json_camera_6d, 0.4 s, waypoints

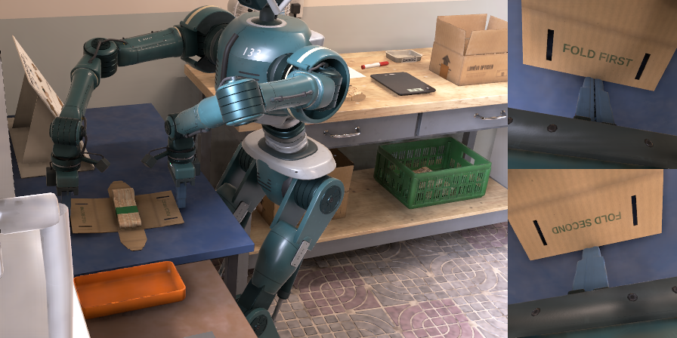R -447 102 1688, -12 90 42, 29 44 -85, 0. L -181 83 1769, -4 89 45, -29 -45 85, 0. Base. Camera 888, 6 -89 -44
{"right": {"position": [-0.447, 0.102, 1.688], "rotation": [0.949, -0.019, 0.314, 0.290, 0.441, -0.849], "gripper": 0.000}, "left": {"position": [-0.181, 0.083, 1.769], "rotation": [-0.956, 0.094, -0.278, -0.291, -0.445, 0.847], "gripper": 0.000}, "base": [0.000, 0.000, 0.000]}

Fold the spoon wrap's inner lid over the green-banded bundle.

{"right": {"position": [-0.433, 0.084, 1.682], "rotation": [0.953, -0.078, 0.293, 0.297, 0.439, -0.848], "gripper": 0.000}, "left": {"position": [-0.192, 0.064, 1.755], "rotation": [-0.954, 0.077, -0.290, -0.293, -0.446, 0.846], "gripper": 0.005}, "base": [0.000, 0.000, 0.000]}
